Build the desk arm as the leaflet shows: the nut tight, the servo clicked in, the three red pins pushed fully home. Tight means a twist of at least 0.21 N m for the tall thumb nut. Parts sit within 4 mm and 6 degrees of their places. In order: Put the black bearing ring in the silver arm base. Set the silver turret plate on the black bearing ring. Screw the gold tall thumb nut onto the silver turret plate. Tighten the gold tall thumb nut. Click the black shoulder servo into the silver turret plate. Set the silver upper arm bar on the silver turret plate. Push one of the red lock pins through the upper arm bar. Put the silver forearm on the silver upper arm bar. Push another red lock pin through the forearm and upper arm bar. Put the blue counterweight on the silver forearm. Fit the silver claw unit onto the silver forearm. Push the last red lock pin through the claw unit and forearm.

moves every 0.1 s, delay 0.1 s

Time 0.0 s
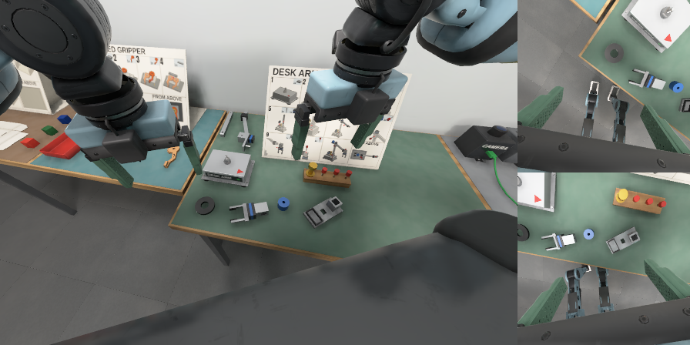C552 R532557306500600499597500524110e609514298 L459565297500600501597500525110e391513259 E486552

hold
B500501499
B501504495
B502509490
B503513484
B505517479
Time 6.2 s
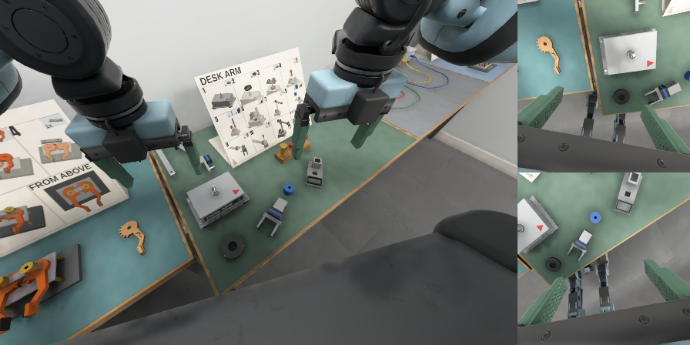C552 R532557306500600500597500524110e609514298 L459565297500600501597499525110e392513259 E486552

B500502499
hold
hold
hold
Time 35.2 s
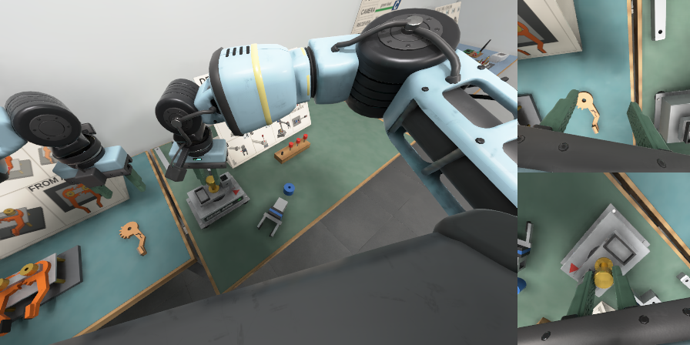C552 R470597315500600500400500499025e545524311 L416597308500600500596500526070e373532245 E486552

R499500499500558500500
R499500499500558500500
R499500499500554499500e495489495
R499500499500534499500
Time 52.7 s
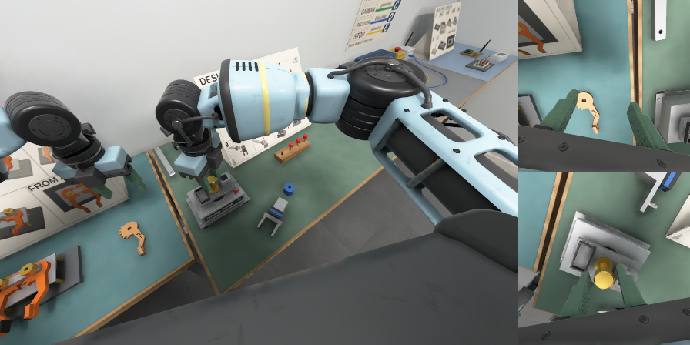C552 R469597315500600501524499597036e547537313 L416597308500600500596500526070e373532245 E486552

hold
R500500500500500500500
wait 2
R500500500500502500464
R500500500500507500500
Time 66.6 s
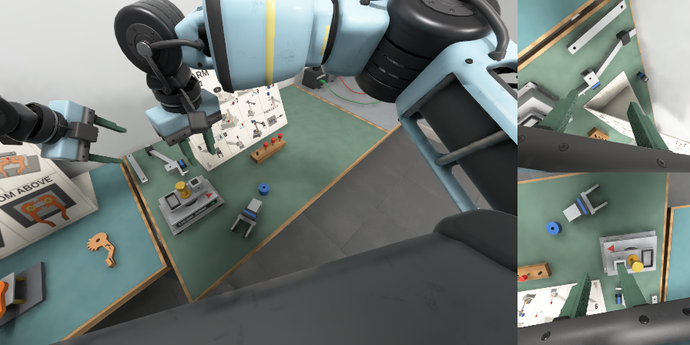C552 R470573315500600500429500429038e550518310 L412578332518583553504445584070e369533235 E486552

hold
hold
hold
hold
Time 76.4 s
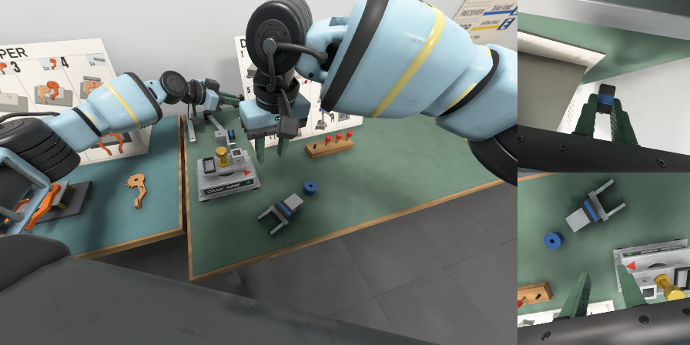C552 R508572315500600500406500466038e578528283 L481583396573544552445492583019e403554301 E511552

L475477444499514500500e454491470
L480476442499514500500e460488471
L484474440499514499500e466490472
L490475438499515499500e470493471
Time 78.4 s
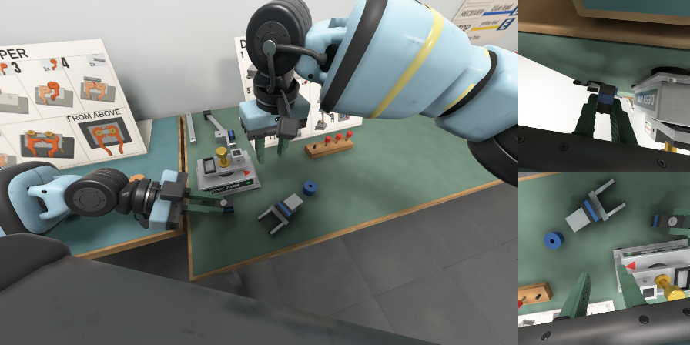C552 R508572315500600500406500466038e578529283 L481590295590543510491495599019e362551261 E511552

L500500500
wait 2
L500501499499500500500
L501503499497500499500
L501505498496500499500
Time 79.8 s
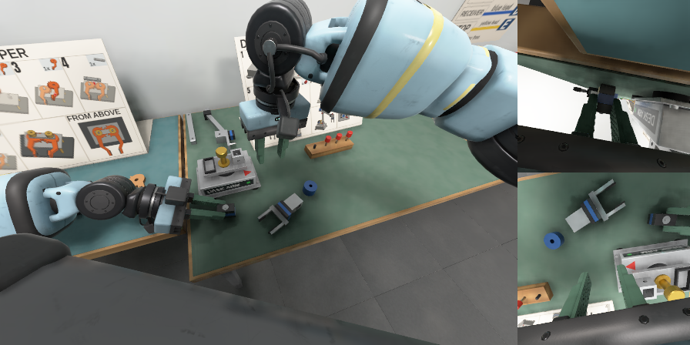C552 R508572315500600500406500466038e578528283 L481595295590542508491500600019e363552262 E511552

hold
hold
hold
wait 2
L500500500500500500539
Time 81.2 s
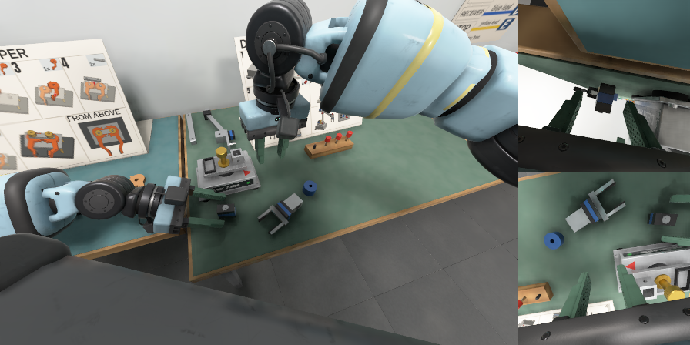C552 R508572315500600500406500466038e578528283 L481594295590543508491500600058e362553262 E511552

L488493498504502504500
L490492498508506508500
L496492499514511514500
L501493500519515519500
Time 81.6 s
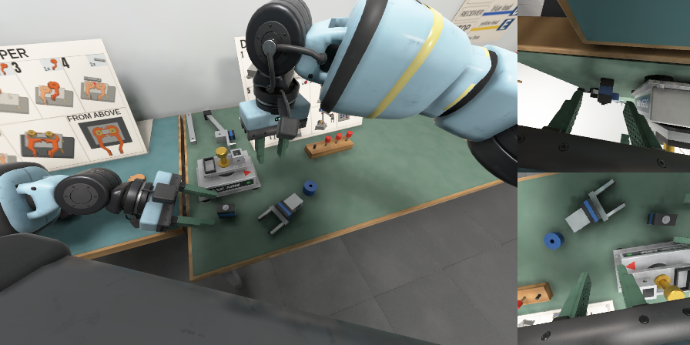C552 R508572315500600500406500466038e578529283 L476591294586550507498491600058e360549258 E511552

L505494501522519523500
L506494502522522525500
L506494501521524526500
L506493501519527526500e536491549
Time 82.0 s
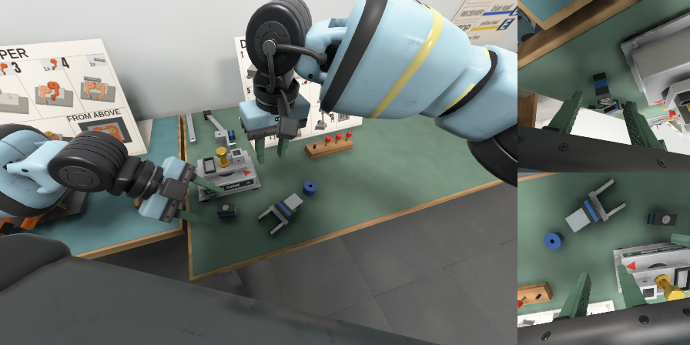C552 R508572315500600500406500466038e578529283 L478588294566575504535465587058e366549270 E511552

L505492501516529525500
L505492501513530525500
L505492500510531525500
L504491500507531525500
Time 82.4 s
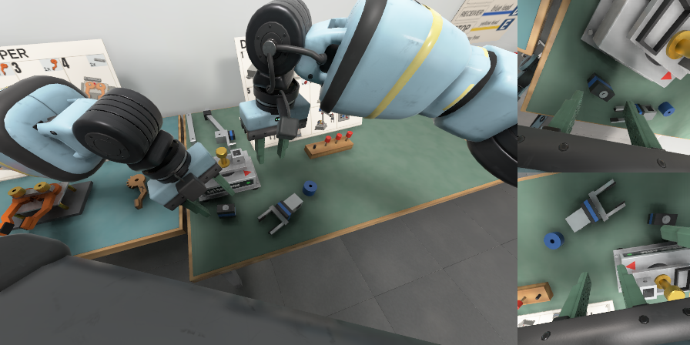C552 R508572315500600500406500466038e578529283 L481585295534594501580471553058e383545290 E511552

L503494501505529522500
L503499501503524518500e538486519
L502503500501516512500
L501505500500509507500
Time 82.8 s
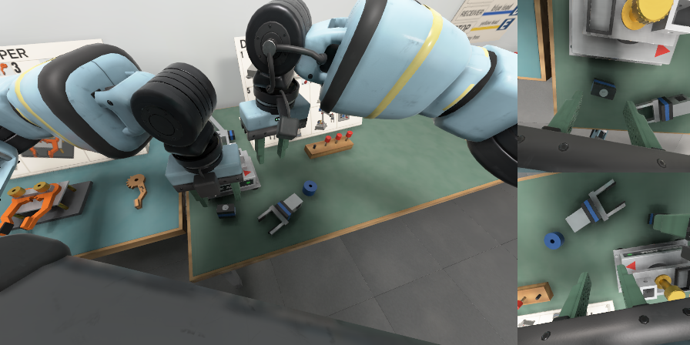C552 R508572315500600500406500466038e578528283 L482583295504600500599496515058e403537302 E511552

L500503500500504503500
hold
hold
L501508500
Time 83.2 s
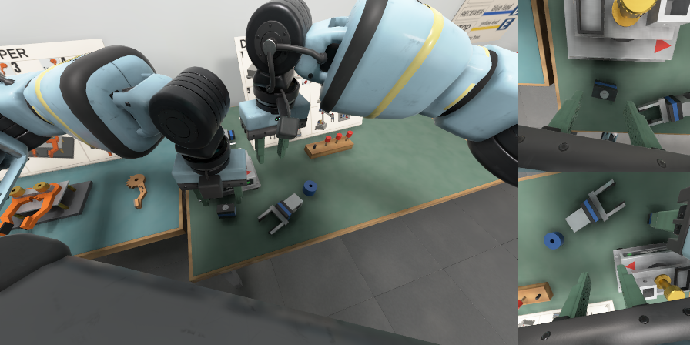C552 R508572315500600500406500466038e578528283 L483584295500600500600500509058e407537304 E511552

L501517500
L501523500
L500525499
L500521499
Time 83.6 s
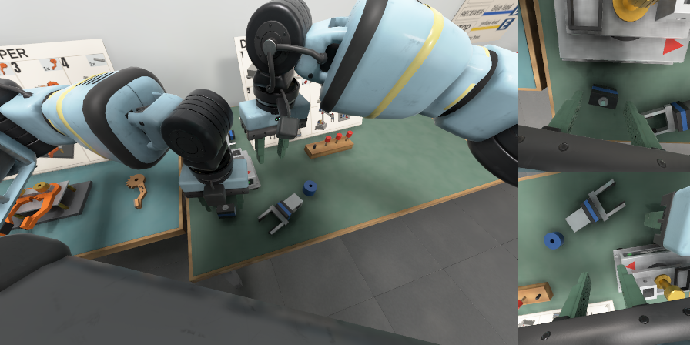C552 R508572315500600500406500466038e578528283 L483592295500600500600500510058e407541304 E511552

L500514500
L500506500
L500502500
hold
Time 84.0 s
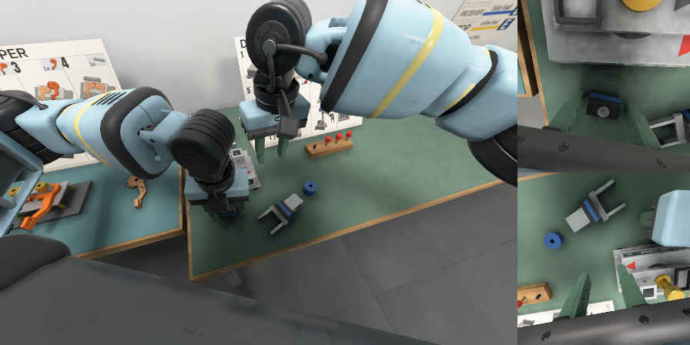C552 R508572315500600500406500466038e578528283 L483597295500600500600500510058e407544304 E511552

hold
L500499500500501500460
L500499500500501500460
L500500500500500500460
L500500500500499500460
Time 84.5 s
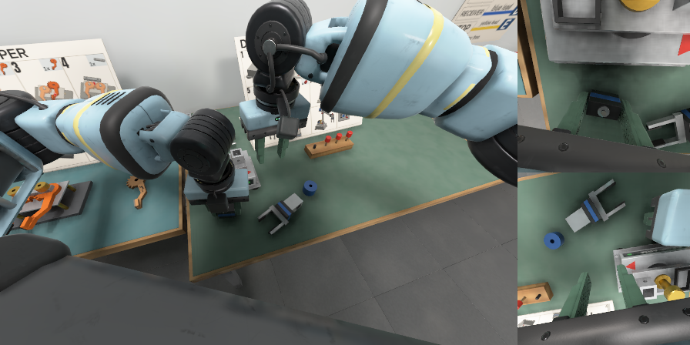C552 R508572315500600500406500466038e578528283 L483597295500600500600500509040e407544304 E511552

L500499500500500500500
L499491500500502500500e499492500
L497480499500506500500e497485499
L493467497500515500500
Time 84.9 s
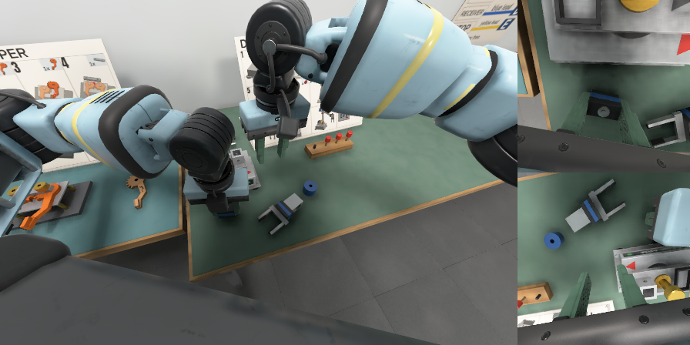C552 R508572315500600500406500466038e578528283 L483595294500600500600500508039e407543304 E511552

L488457497500526500500
L485455503500537500500
L483459511499545500500
L485472522499545500500
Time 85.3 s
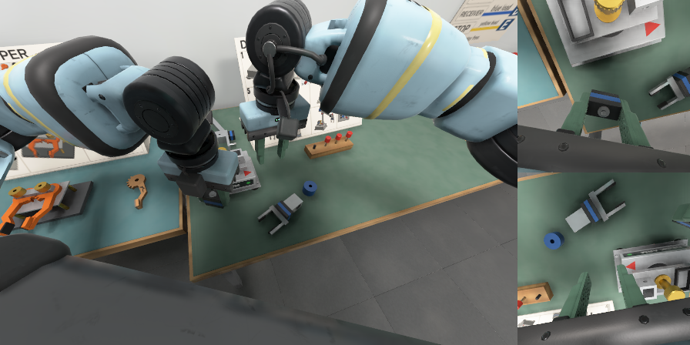C552 R508573315500600500406500466038e578529283 L478579294500600501596500471039e402535302 E511552

L488486532500543500500e490500495
L491498539500540500500e496504498
L493508543500537500500e498510500
L495514539501530500500e500511501
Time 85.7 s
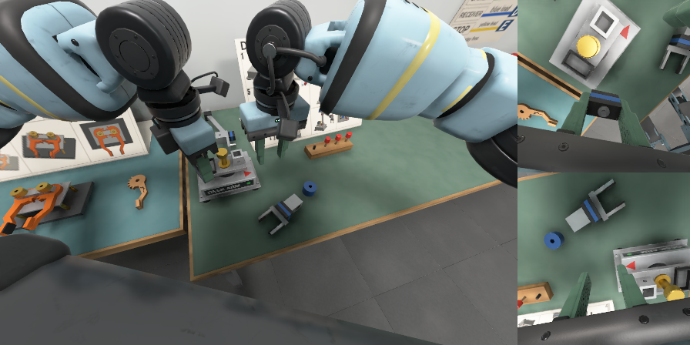C552 R508573315500600500406500466038e578529283 L473571307501600499558499419039e398535300 E511552

L498514528501520500500
L499512515501511500500
L500506506
hold
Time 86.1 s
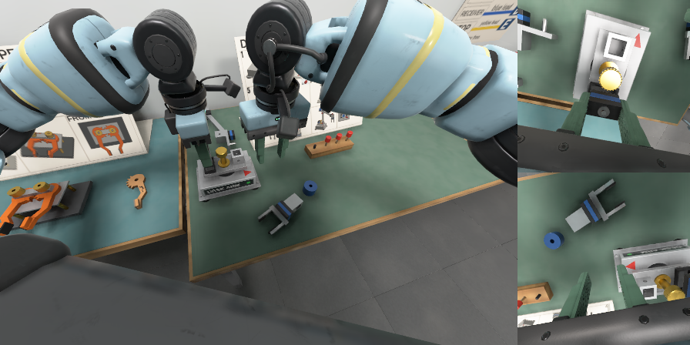C552 R508572315500600500406500466038e578528283 L471576319500600499529499404039e398538300 E511552

hold
hold
L500501499
L501502499501499500500
L501504499
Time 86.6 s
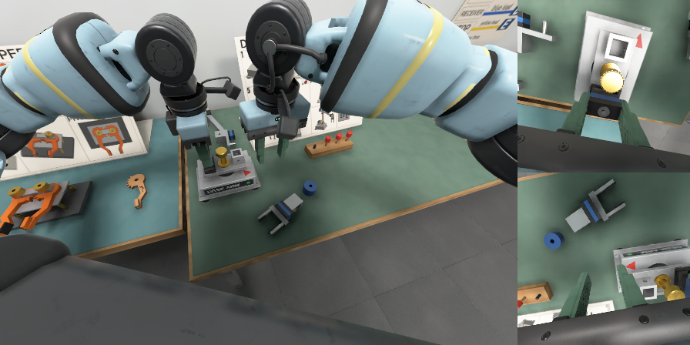C552 R508572315500600500406500466038e578528283 L471577320500600500528500404039e398538300 E511552

L500505499
L500505500
L500504501
L500504500
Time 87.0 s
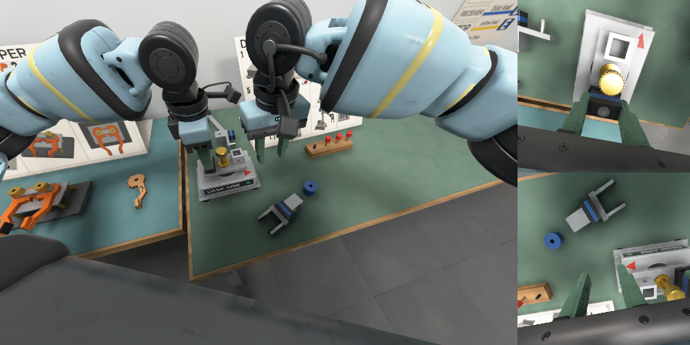C552 R508572315500600500406500466038e578529283 L471579319500600501529501404039e398539300 E511552

L501505500
hold
L500500500
hold
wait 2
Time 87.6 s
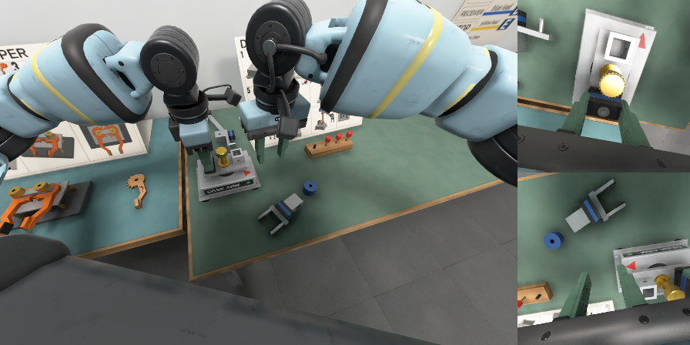C552 R508572315500600500406500466038e578528283 L471580319500600501529501404039e398540300 E511552

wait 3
L501503500
L501506500
L501508500
L501510500
hold
L501510501
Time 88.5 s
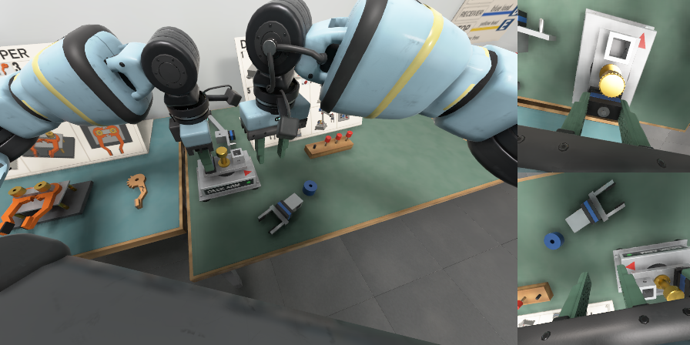C552 R508572315500600500406500466038e578529283 L471580320500600501529501404039e398540300 E511552

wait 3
L501506500
L501502500
L501501500
hold
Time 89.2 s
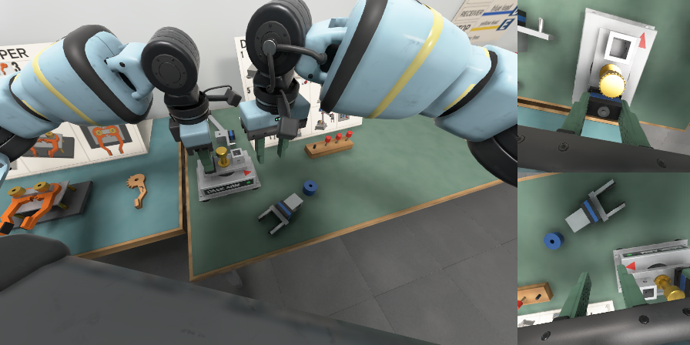C552 R508572315500600500406500466038e578529283 L471580319500600501529501404039e398540300 E511552

hold
L501501500500500500513
hold
hold
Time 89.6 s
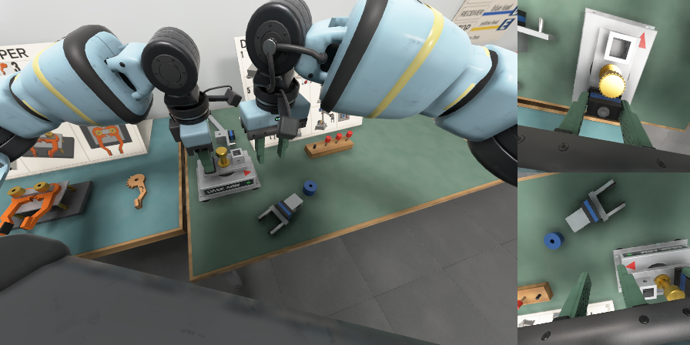C552 R508572315500600500406500466038e578528283 L471581319500600501529501404050e398540300 E511552

hold
L500497500
L500491500
L498485501501502500500
L494481503503507502500
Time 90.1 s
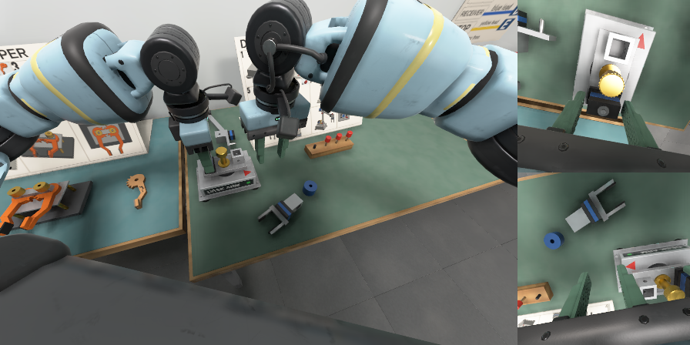C552 R508572315500600500406500466038e578528283 L471579319500600501529501404052e398540300 E511552

L488481506507514504500e495482496
L482483509510521506500e489478492
L477487515512528509500e486483490
L474491521513534512500
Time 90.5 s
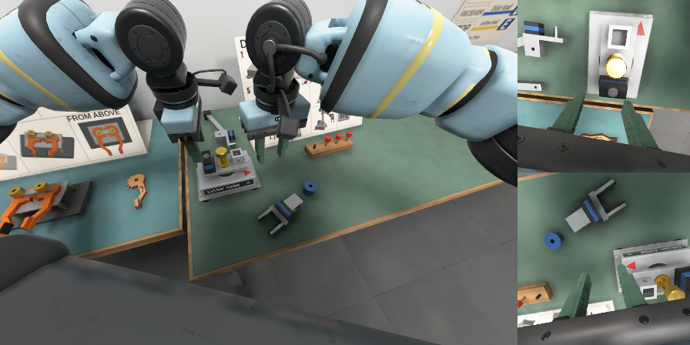C552 R508572315500600500406500466038e578529283 L466571322496599511509511401052e395533298 E511552

L473496529514536515500
L474504536514535518500
L477511543512533520500
L480518548511531520500
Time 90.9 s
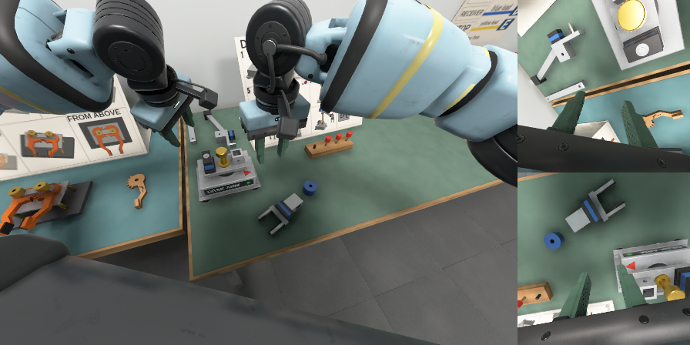C552 R508572315500600500406500466038e578529283 L456569332488594533461526411052e389532294 E511552

L482523551510529521500e494507497
L484526552509526521500e500511501
L487526550508522519500
L489527544507517516500
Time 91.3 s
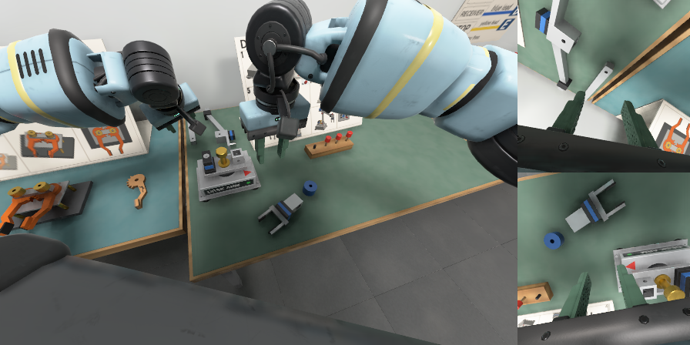C552 R508572315500600500406500466038e578529283 L446578356479580556417515447052e388536293 E511552

L491523536505513512500
L494517525503508508500
L497510515502504504500
L500505506
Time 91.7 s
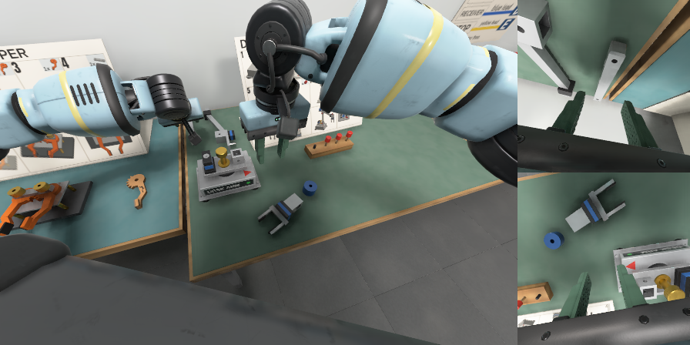C552 R508572315500600500406500466038e578528283 L442587371476572565407501464052e390540295 E511552

hold
hold
hold
L498506506500500500484
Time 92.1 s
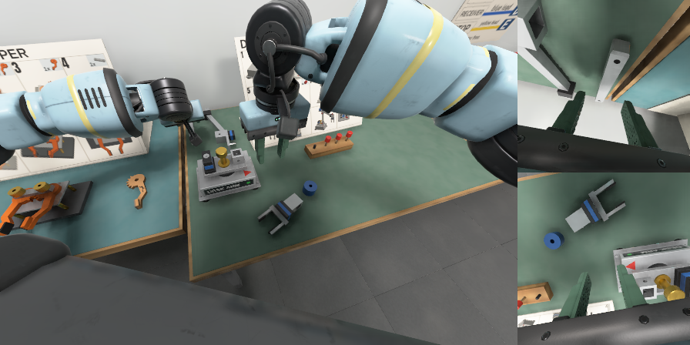C552 R508572315500600500406500466038e578529283 L442589373476571567406500467052e390541295 E511552

L496512511
L495516516
L494517518
L496515514
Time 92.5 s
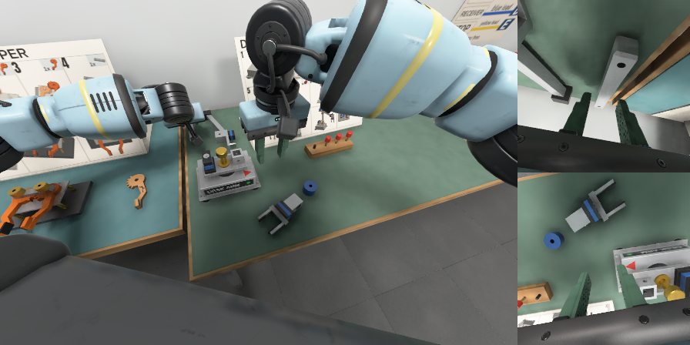C552 R508572315500600500406500466038e578529283 L440594378476571566406500467036e392543296 E511552

L497509509501500499500
L498504504
hold
L500500500
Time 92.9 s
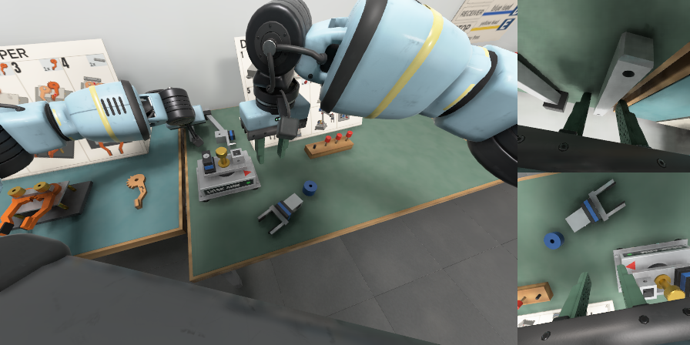C552 R508572315500600500406500466038e578529283 L439598382477571567406501467036e393545297 E511552

hold
L500500500500500500464
hold
hold
hold
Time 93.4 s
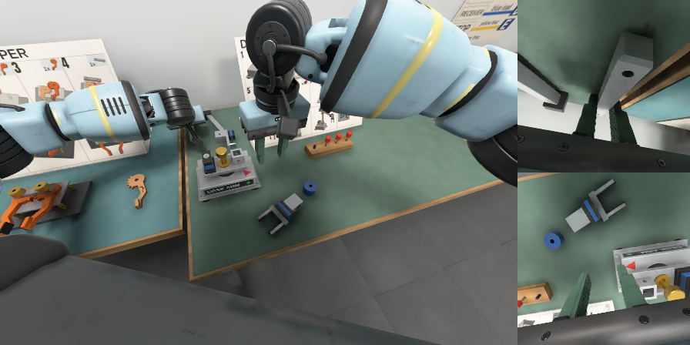C552 R508572315500600500406500466038e578529283 L439598382477571567406501467018e393545297 E511552

hold
R504501502500498502500
R509501506501495504500
R519500512503490507500
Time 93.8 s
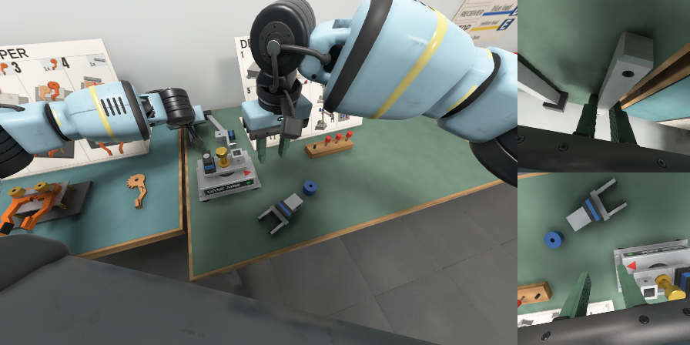C552 R508572315499600500407499464038e579529283 L439598382477571567406501467017e393545297 E511552

R528499517504485511500 L501499500
R538499524506480515500 L502493500500498499500
R545499528509477517500 L504485499502496496500
R549498529512476518500 L510477496504490489500
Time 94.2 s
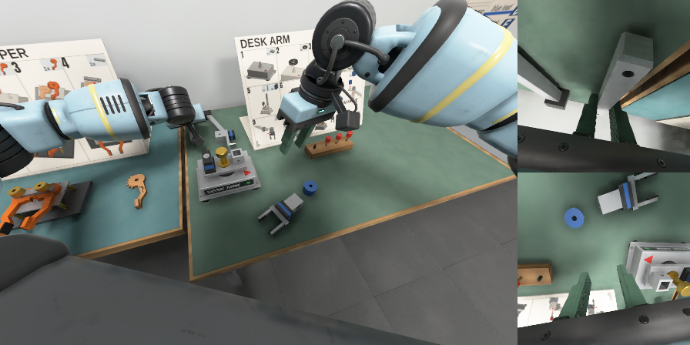C552 R522572324479598505421486441038e593534279 L439596382476571567406502465017e393545297 E511552

R548497529513475517500 L516473493506482483500e506492504
R548497530515476516500 L524470491508474476500
R548497530517477516500 L529471488510469470500
R546497527517479515500 L531472484511466467500
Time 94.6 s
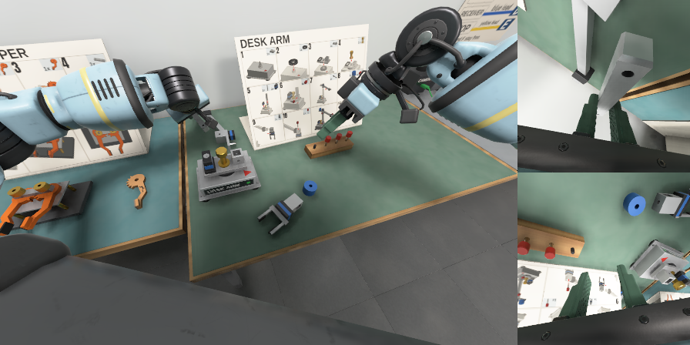C552 R544571338452587511452484414038e610544270 L447584378477570567427533440017e395542298 E511552

R541497524516482514500 L530471482511464466500
R532497519514486511500 L529472479511464466500
R522498514510490507500 L529473476511465466500e518501508
R511499507506495504500 L529472472511465465500e519500508
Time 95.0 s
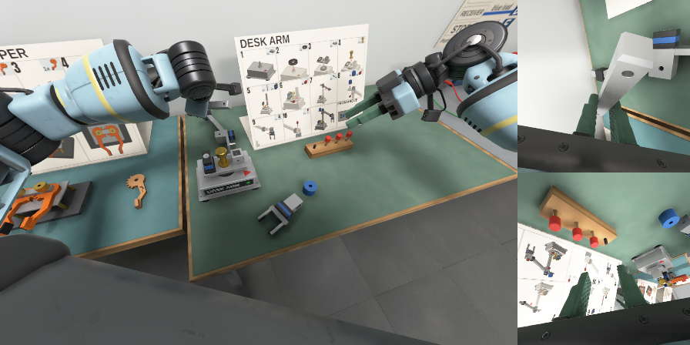C552 R560569347433573515476498403038e614550266 L461572370478571567492567427017e402544302 E511552

L527472469511465466500
L524475469509468470500
L520478470508472474500
L518480470508474475500e515486505
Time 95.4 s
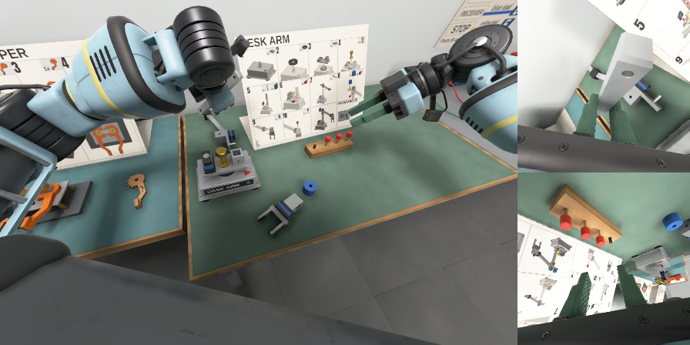C552 R562569349431570515479501402038e613551266 L472560357478571567557565450017e411545305 E511552

L518481469508475476500e508462502
L518480467507475476500e508453500
Re500500501 L518480465507474475500e510454498
L517482464507474475500e513457496
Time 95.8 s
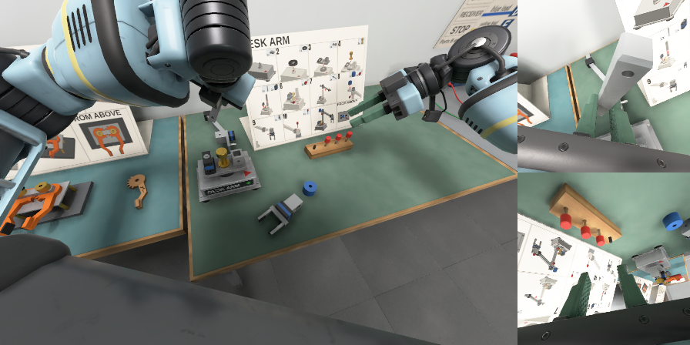C552 R562570349431571515479501402038e614551266 L480552343479571568590541486017e416533307 E511552

L517483464507474475500e515459494
L515493468506478478500e514471495
L511506474505482483500e512485498
L506520485503489490500e506489498
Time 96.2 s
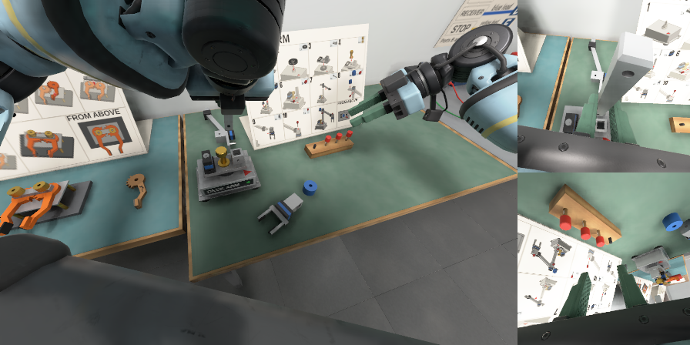C552 R562569348431571515479501402038e613551266 L487547328479571568597507522017e422516305 E511552

L503528494501495495500e503490497
L501526498e501494498
L501519499e501493498
L500510500e501495498
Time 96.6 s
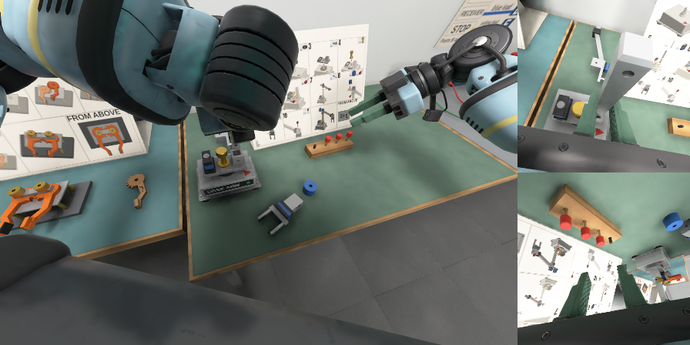C552 R562569349431571515479501402038e614551266 L488558325479571567596500529017e425513304 E511552

L500503500e500498499
hold
hold
hold
hold
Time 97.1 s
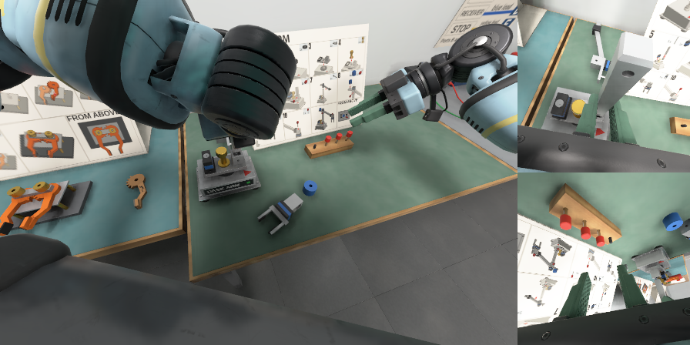C552 R562569348431571516479501402038e614551266 L488559325479571567596500529017e425511303 E511552

L500501499501500500500
L500502498502501500500
L501504498
L500505499
L500505500
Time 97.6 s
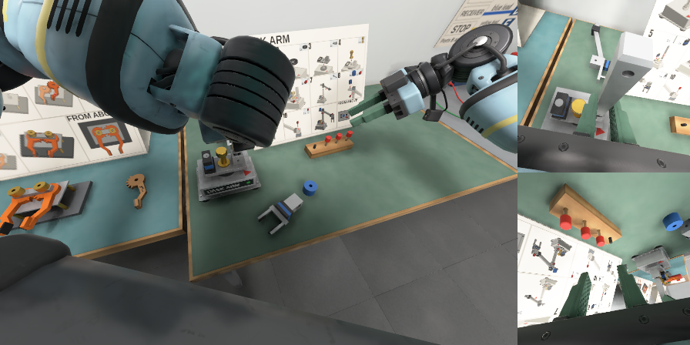C552 R562569348431571516479501402038e614551266 L489560324480570569596499528017e425512303 E511552

L500505500
L500506500
L500506500
L500505500
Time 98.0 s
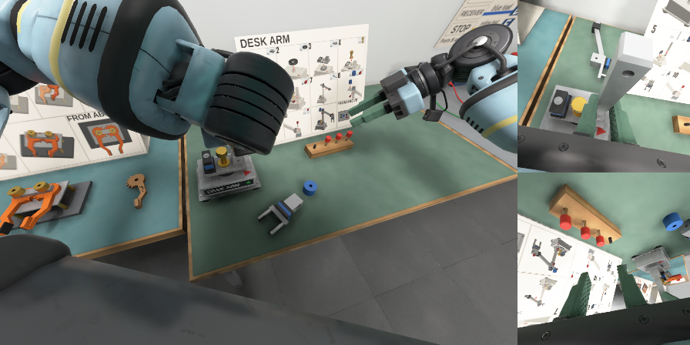C552 R562569348431571516479501402038e614551266 L488563324480570569596500529017e425513304 E511552

L500505500
L500505500
L500506500
L500506500
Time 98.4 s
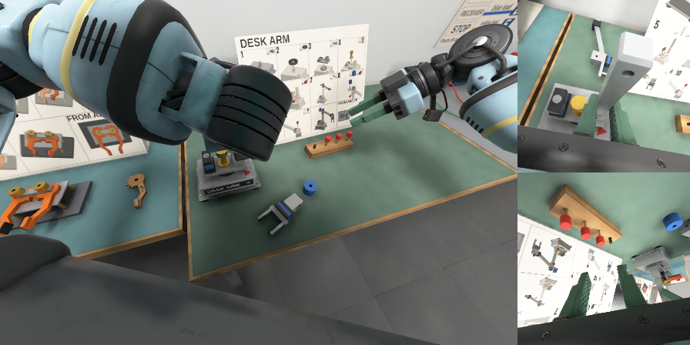C552 R562569348431571516479501402038e614551266 L488565324480570569596499529017e426515305 E511552

L500505500
L500505500
L500506500
hold
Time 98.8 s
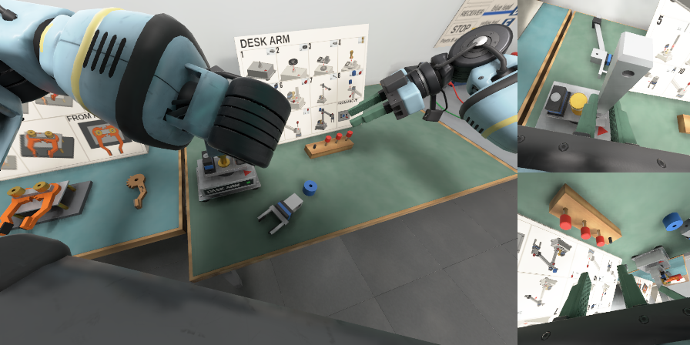C552 R562569348431571516479501402038e614551266 L488568324480570569596499529017e426516305 E511552

L500500500
hold
hold
hold
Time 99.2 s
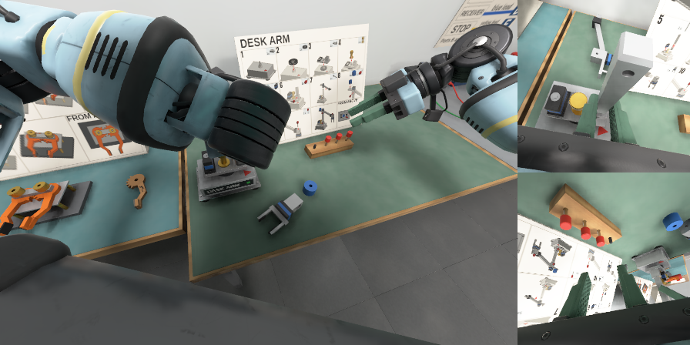C552 R562569348431571516479501402038e614551266 L488568324480570569596499529017e426516305 E511552

hold
R500500500500500500492 L500500500500500500517
hold
hold
hold
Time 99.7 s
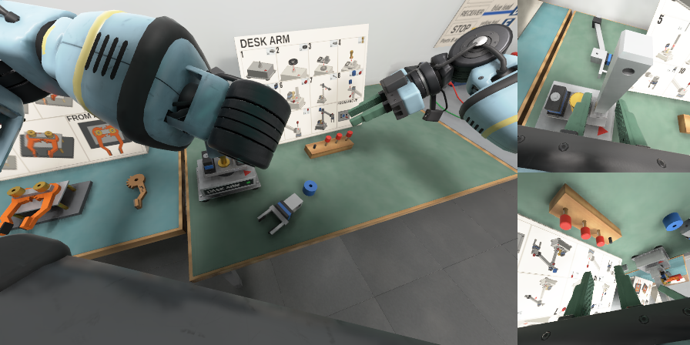C552 R562569348431571516479501402030e614551266 L488568324480570569596499529034e426516305 E511552

R500502500 L501498498
R501509500 L502493493e504486496
R502514500 L503487487e507473491
R502516499 L505481482e509465487
R501516499 L502479480e506472488
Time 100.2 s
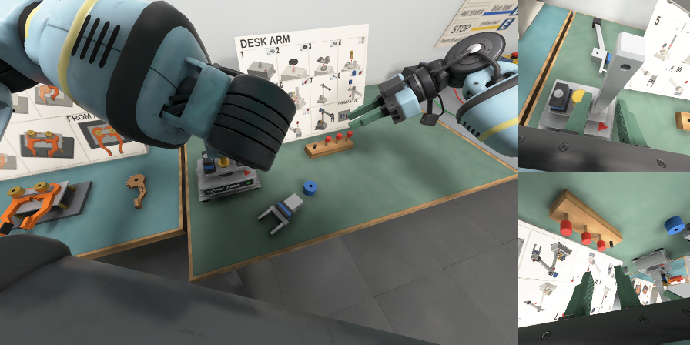C552 R562572348431571515479501402030e614552265 L489565321480570569596499528034e428510303 E511552

R499514500 L493481482499499499500e495483491
R498510501 L480485488498498499500
R498505501 L464490495497497499500
L452494500496497498500
